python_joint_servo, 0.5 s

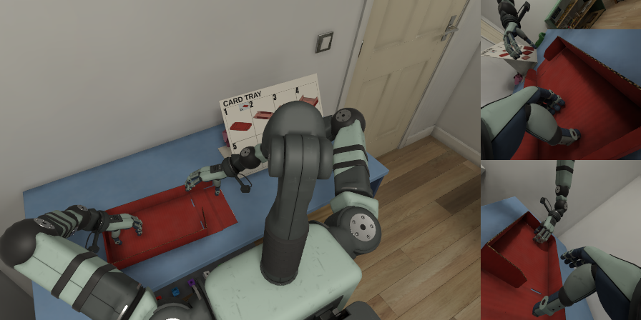R joints 114 40 48 112 0 -3 -83, 491 -21 100, 15 35 -92, 37 85 38, 81, tips 13 -10 103, 18 89 104, 3 90 105, -11 91 102. L joints 122 36 11 90 -11 -41 -101, 496 240 14, 1 -2 -100, -11 99 -2, 48, tips 13 -9 105, 18 -70 105, 3 -69 105, -11 -70 102. Torso joints 739. Base. Camera -152 192 911, 62 -34 -71, -48 -88 0
right.servo_j([1.985, 0.693, 0.841, 1.956, 0.000, -0.044, -1.449])
right.gripper.move(0.081)
right.move_thumb(0.013, -0.010, 0.103)
right.move_index(0.018, 0.089, 0.104)
right.move_middle(0.003, 0.090, 0.105)
right.move_ring(-0.011, 0.091, 0.102)
left.servo_j([2.129, 0.625, 0.196, 1.570, -0.191, -0.707, -1.754])
left.gripper.move(0.048)
left.move_thumb(0.013, -0.009, 0.105)
left.move_index(0.018, -0.070, 0.105)
left.move_middle(0.003, -0.069, 0.105)
left.move_ring(-0.011, -0.070, 0.102)
torso.move(0.739)
base.move(0.000, 0.000, 0.000)

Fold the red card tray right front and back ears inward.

right.servo_j([1.912, 0.542, 0.873, 1.613, -0.014, -0.165, -1.354])
right.move_thumb(0.012, -0.011, 0.103)
left.servo_j([2.102, 0.633, 0.205, 1.555, -0.205, -0.712, -1.761])
left.gripper.move(0.034)
left.move_thumb(0.009, -0.015, 0.104)
left.move_ring(-0.010, -0.071, 0.102)
